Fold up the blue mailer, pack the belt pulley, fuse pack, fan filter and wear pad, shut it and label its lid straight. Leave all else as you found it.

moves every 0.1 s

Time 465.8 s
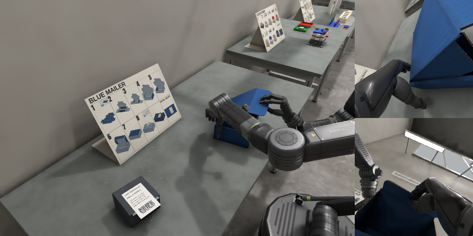C537 R592649476406498533501400499000t516542623i521554626m504555625r487554624l469554611e709683493 L545678470501600501497501400096t515512623i521401626m504394625r488393622l472395602e575623377

hold
Li505503500
hold
hold
Li504503501
Li504502501
Li504503501
hold
hold
Li503504501
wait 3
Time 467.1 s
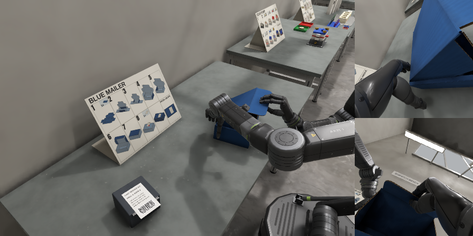C537 R592649476406498533501400499000t516542623i519554625m504555625r487554624l469554611e709683493 L545678470501600501497501400096t515512623i521403626m504394625r488393622l472395602e575623377

hold
hold
hold
hold
Li504504501
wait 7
Rt502521490i501487495m501493497l501498499
hold
Li503504501
hold
hold
hold
Li504504501
hold
hold
hold
R495502503
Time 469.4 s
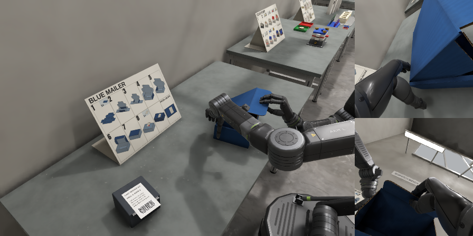C537 R592649476406498533501400499000t516542622i521554626m505555625r487554624l469554610e709683493 L545678470501600501496501400096t515512623i520403626m504394625r488393622l472395602e575623377

R494502504
R492502504
R492502504
R491502504
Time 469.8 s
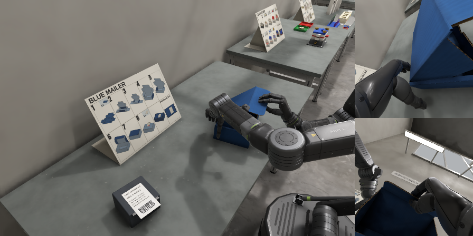C537 R591648476406498534502400499000t516542623i521554626m505555625r487555624l469554610e708683493 L545678470501600501497501400096t515512623i520403626m504394625r488393622l472395602e575623377

R492503504 Li504503501
R492504505
R492505504
R491505505
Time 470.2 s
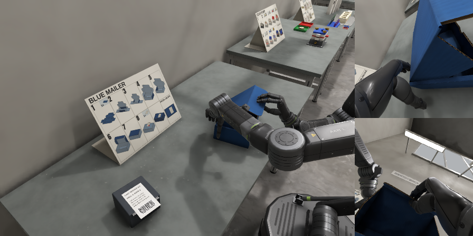C537 R589649477406498534502400499000t516541623i521554626m505555626r487555624l469552610e706683493 L545678470501600501497501400096t515512623i520402626m504394625r488393622l472395602e575623377

R492505504
R493505504t503523490m500493497r501492497l503497499
hold
Li505503501
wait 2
